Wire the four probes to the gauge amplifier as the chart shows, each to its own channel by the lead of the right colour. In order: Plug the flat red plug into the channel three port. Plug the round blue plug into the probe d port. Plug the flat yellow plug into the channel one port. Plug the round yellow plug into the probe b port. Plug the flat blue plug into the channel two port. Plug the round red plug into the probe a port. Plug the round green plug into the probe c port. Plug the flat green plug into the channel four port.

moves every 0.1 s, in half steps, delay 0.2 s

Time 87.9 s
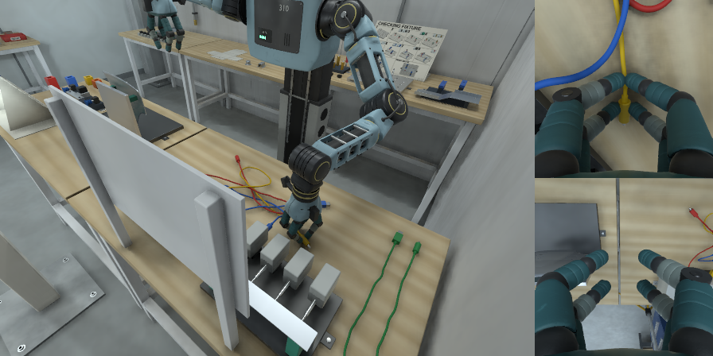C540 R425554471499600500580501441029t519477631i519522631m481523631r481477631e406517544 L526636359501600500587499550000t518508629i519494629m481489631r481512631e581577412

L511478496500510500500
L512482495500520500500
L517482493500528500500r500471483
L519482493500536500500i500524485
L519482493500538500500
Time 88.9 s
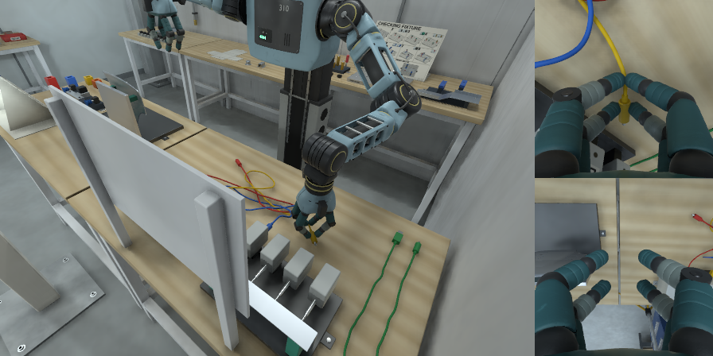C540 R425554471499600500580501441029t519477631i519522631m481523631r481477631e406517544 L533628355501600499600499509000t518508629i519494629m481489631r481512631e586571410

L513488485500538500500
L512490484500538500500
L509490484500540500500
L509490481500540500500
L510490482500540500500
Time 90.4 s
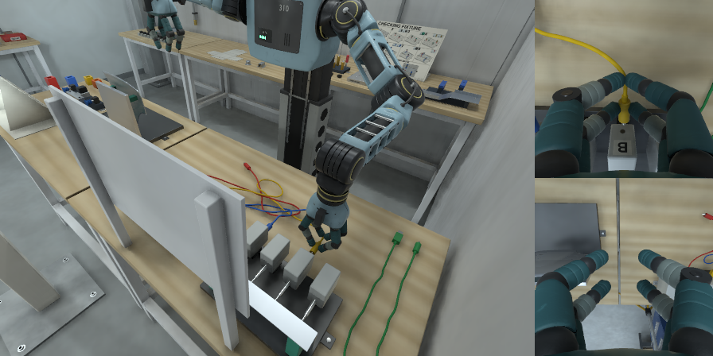C540 R425554471499600500580501441029t519477631i519522631m481523631r481477631e406517544 L536625344499600497581499441000t518508629i519494629m481489631r481512631e583566406

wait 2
L497500500r500471484
L496500499t500484492m500529483
L493500496
L494500495499500501500
L495498493
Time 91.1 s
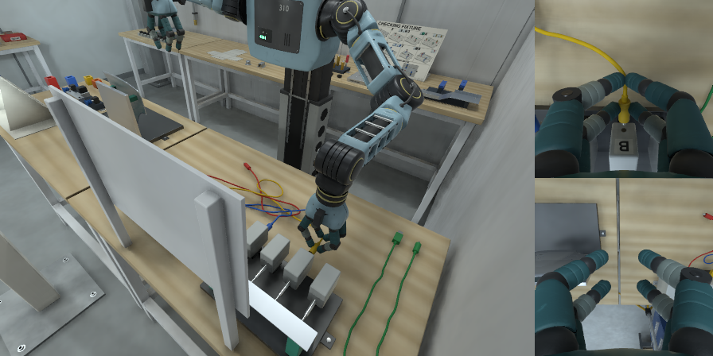C540 R425554471499600500580501441029t519477631i519522631m481523631r481477631e406517544 L535625343499600497581499441000t518508629i519494629m481489631r481512631e582566405

L497496495m500528483
L496496496t500485492r500472484
L497498497i500523486
L497498497m500528484
L497498497
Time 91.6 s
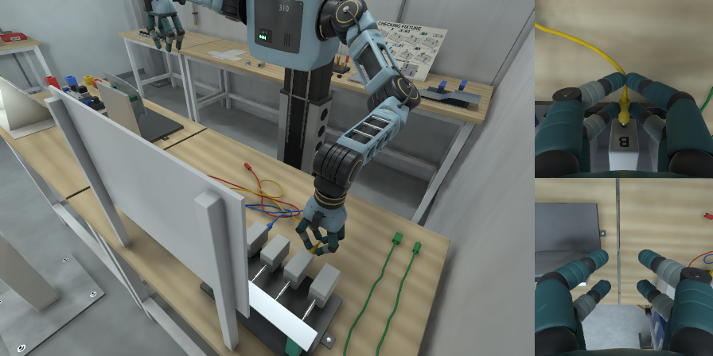C540 R425554471499600500580501441029t519477631i519522631m481523631r481477631e406517544 L534625341498600497581499441000t518508629i519494629m481489631r481512631e580566405

L497498497m500528483
L496498499
L494498498
hold
L497498497
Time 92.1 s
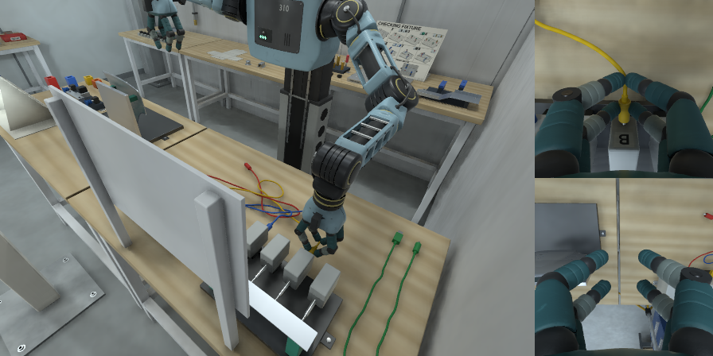C540 R426554471499600500580501441029t519477631i519522631m481523631r481477631e406517544 L533625341498600497581499441000t518508629i519494629m481490631r481512631e579566404

hold
hold
hold
L497498497
hold
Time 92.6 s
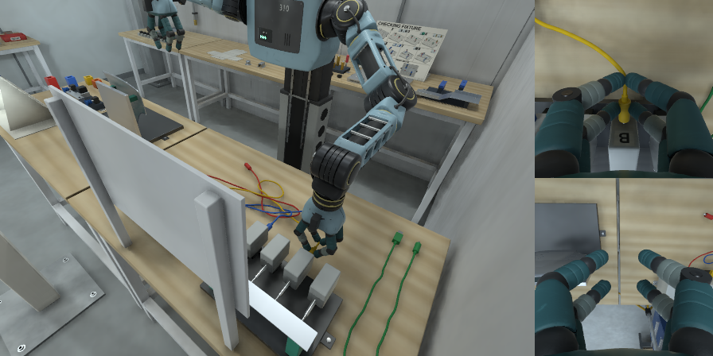C540 R426554471499600500580501441029t519477631i519522631m481523631r481477631e406517543 L533625340498600497581499441000t518508629i519494629m481490631r481512631e578566404

L494498495
L493498493
L493498493
L492498491
L492498491
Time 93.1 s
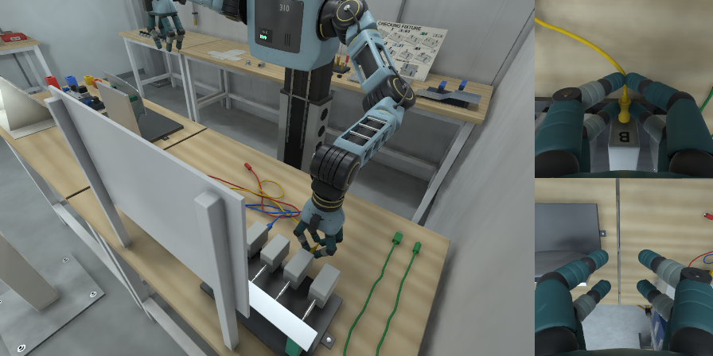C540 R426554472499600500580501441029t519477631i519522631m481523631r481477631e406517543 L533625340499600497581499441000t518508629i519494629m481490631r481512631e577566404

L491498489
hold
L493498493
hold
hold
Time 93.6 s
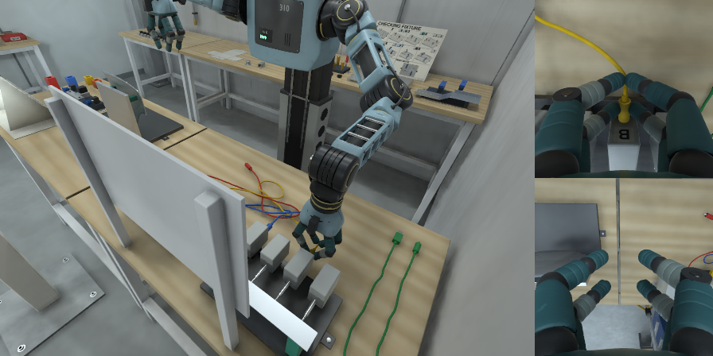C540 R426554472499600500580501441029t519477631i519522631m481523631r481477631e406517543 L532625339499600497581499441000t518508629i519494629m481489631r481512631e575566403

hold
L496498496
L497498500
L499498501
L502498504
L500498506
